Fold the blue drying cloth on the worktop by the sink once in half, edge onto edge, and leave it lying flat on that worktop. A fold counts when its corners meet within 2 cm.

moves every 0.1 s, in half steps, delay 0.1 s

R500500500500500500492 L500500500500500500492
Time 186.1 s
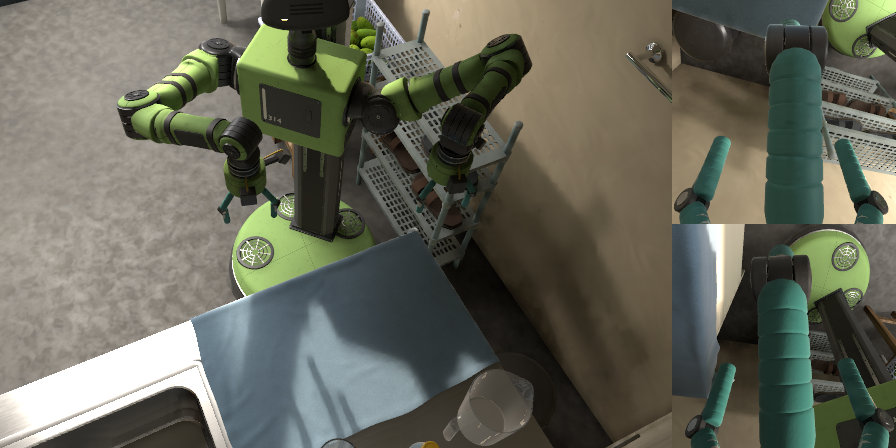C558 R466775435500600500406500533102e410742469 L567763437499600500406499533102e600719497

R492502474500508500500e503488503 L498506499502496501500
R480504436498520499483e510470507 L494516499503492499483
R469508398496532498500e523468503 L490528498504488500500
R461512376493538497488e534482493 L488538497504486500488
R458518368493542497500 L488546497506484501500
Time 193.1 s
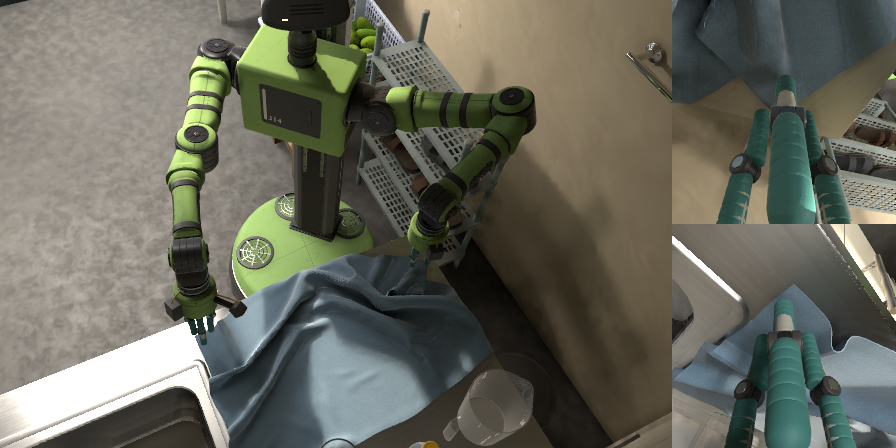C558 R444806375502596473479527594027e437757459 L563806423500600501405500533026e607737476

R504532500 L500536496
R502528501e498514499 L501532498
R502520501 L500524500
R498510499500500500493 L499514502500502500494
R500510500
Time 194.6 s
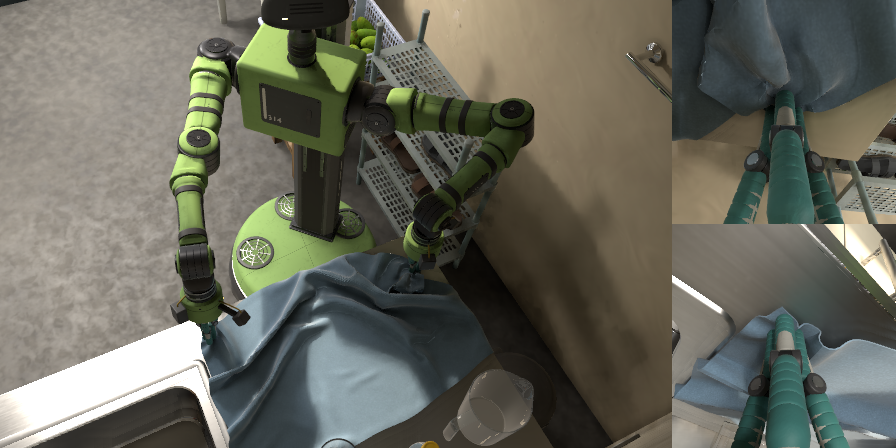C558 R446811374503596473488527595004e438760459 L561812421500600500409500542004e607743472

R511508494 L494504493
Re504504500 L494504495
R506504496500500500500e502502501 L494498495
R505484498 L495478496
R503456497498500499500 L497450497
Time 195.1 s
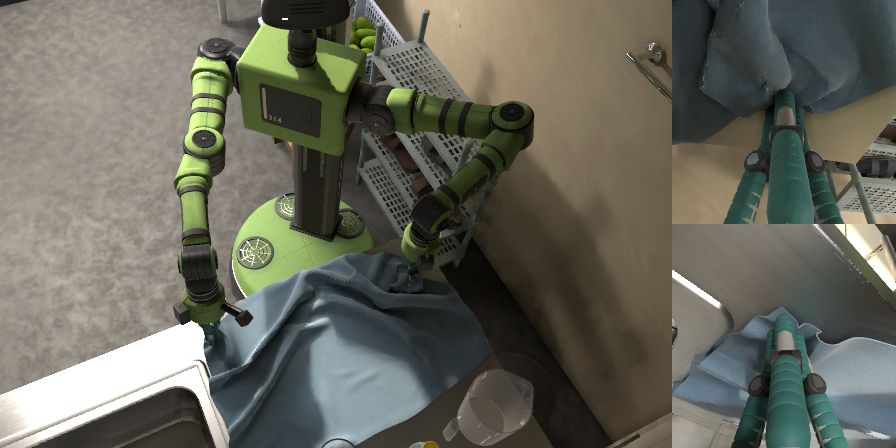C558 R448811374503596472488528595004e440760459 L560812420500600500409500541004e607743471

R498420499497496503500 L501414503500490500500
R492390503494494504500 L502388510499478502500
R484376506493494506500 L504374519497468501500
R475372506491494505500 L506372527497464501500
R466374507491494505500 L509374535500464500500
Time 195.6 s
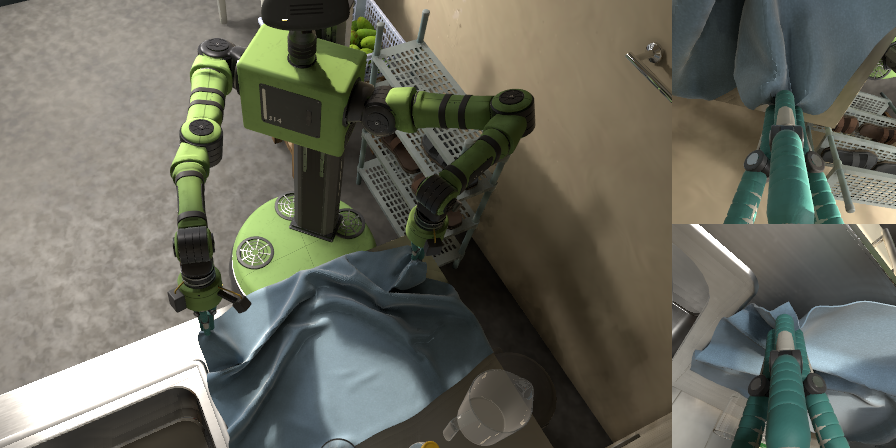C558 R447795374502595469485530594004e440753460 L561794421500600499405500531004e606737474

R462380507489494504500 L511382540500466500500
R471412507492494503500 L509414535500476500500
L505450522
R493480501
R499494497499500502500
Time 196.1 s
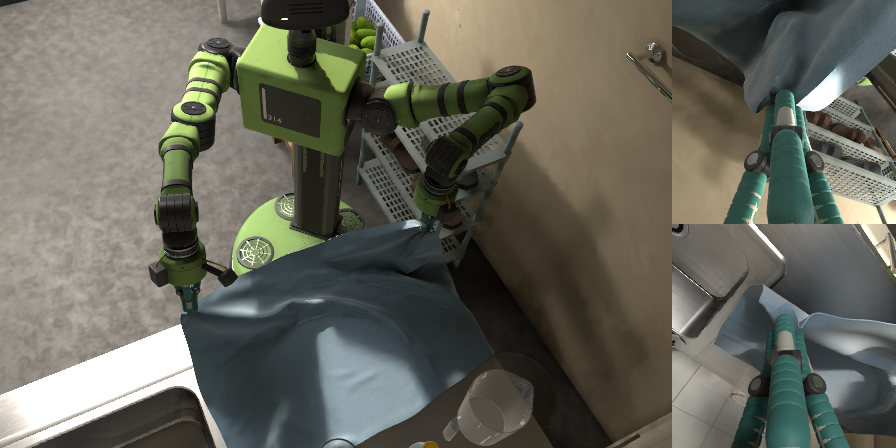C558 R441776375501593464481535592004e437743462 L562776428500600498401500514004e605729483

R499500497 L501500498502498501500
hold
hold
hold
hold
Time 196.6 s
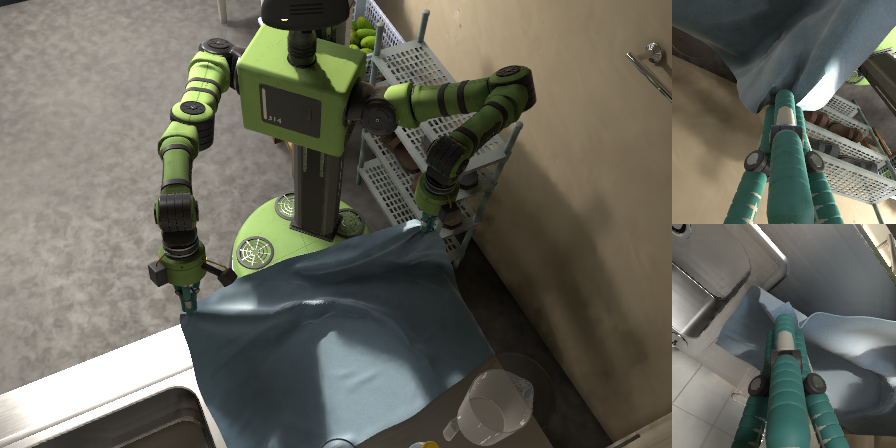C558 R441776375500593464481535592004e436742462 L562776428500600499401500513004e604728483

hold
hold
hold
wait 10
R490460509496500500500 L494460519494492504500e500486530
R477418518490500502500 L488418541487482510500e499478556
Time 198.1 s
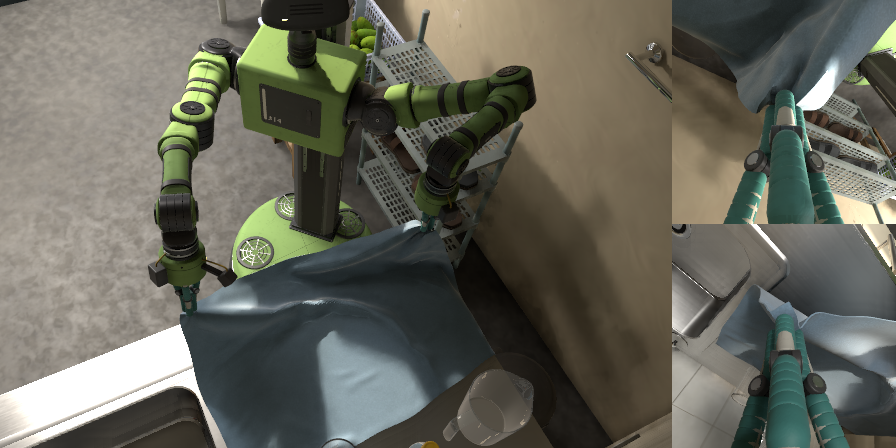C558 R441776375500593464481535592004e436742462 L562776427500600499401500513004e604728483

R466380527486502502500 L483382558482474512500e494468578
R462364536483502503500 L481366568481470513500e489466583
R465360535483502503500 L482362564480470515500e482464580
R466362531483502503500 L485364559482470516500
R467364529482500505500 L485364553479472517500
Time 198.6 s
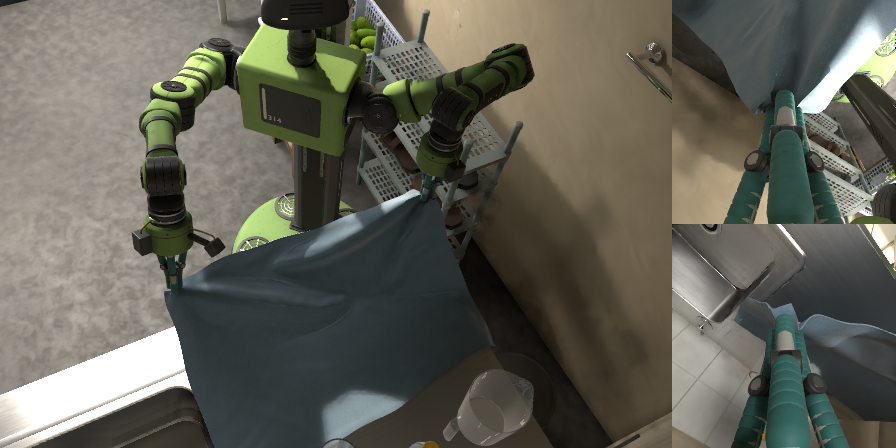C558 R436756380498590456481543588004e427732468 L559756437494599487400493498004e603723496

R469362530481500504500 L485362553478476519500
R470364533478500505500 L486364551472484525500
R473366532474502504500 L488366547465492528500e502506536
R475370531473502506500 L492372542462496531500e508516526
R479370528472500505500 L494374539461500533500
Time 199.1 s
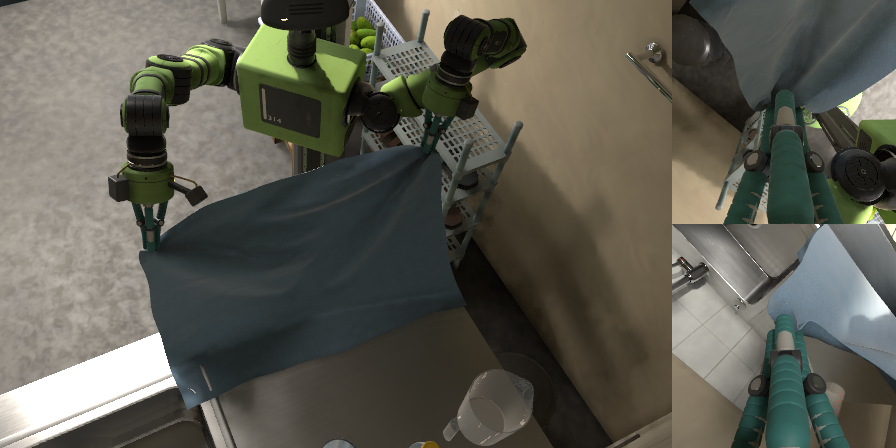C558 R429729385496583445480554582004e425721475 L557729447483594469403478486004e599718508

R479370528472500505500 L496374538461500533500
R481376529472500503500 L496378533462502531500
R486408522 L495408526470502524500e500502511
R492448514488502501500e524484511 Le502502501
Re509494504
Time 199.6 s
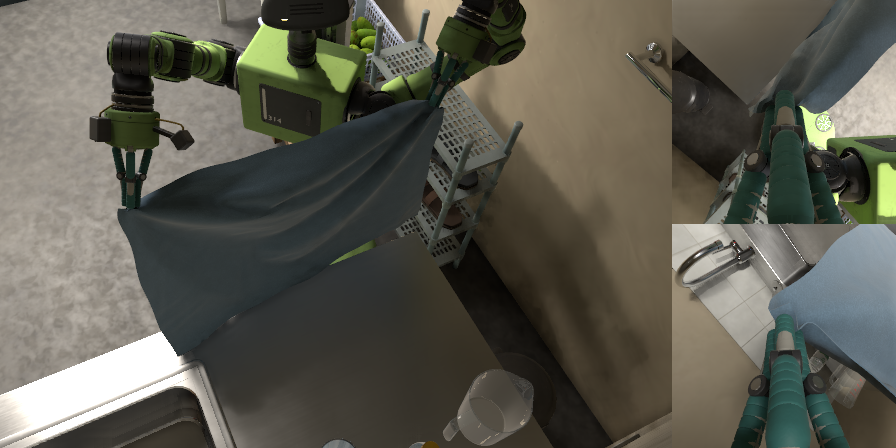C558 R425705391494572431479567571004e428712481 L556705454465578448410456494004e599720513

L502494496
R497500497499500502500
hold
R499498502
hold
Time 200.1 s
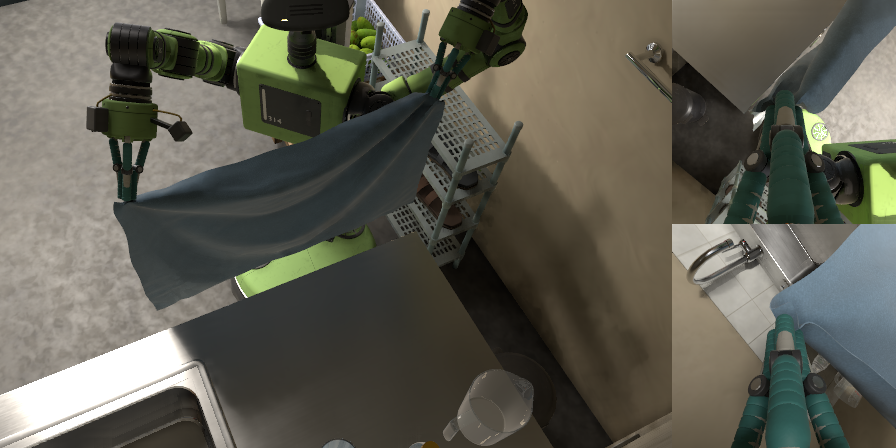C558 R425703391493570429479568570004e430711482 L556703454463575445412453496004e600720512

hold
hold
R500500500
hold
hold
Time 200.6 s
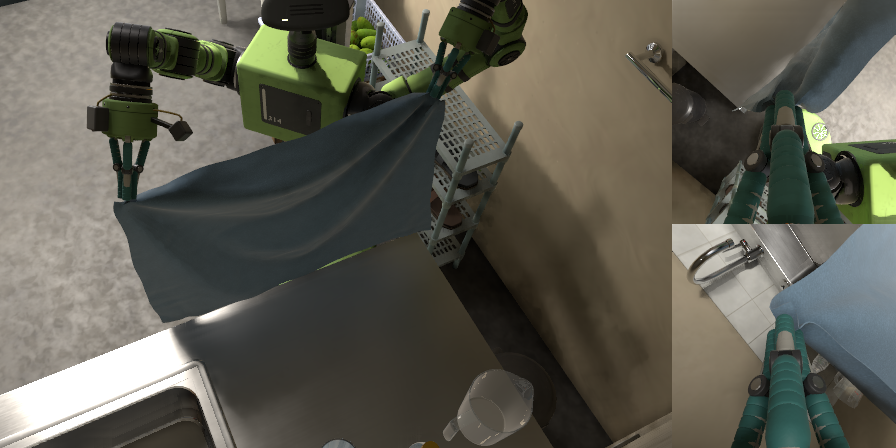C558 R425703391493570429478568570004e430711482 L556703454463575445412453496004e600720512

hold
hold
hold
hold
hold
